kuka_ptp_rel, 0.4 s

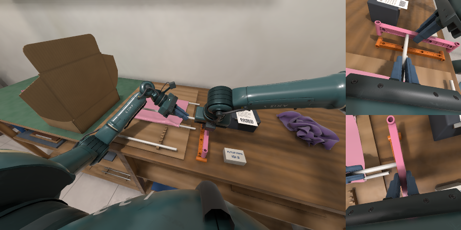R joints 107 19 -111 109 -105 71 95, 469 -33 69, 42 -1 -91, -2 -100 0, 15. L joints 41 25 -26 89 -90 85 -55, 503 66 70, -1 -84 -54, -100 1 0, 9. Torso joints 256. Base. Head 15 42. Camera 110 22 431, 72 19 -67, 26 -97 0

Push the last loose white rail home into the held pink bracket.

R: GRIP(0.0)
L: PTP_REL {A1 -0.21, A2 0.66, A3 0.39, A4 -0.03, A5 0.55, A6 0.30, A7 -0.50}
L: GRIP(0.4)
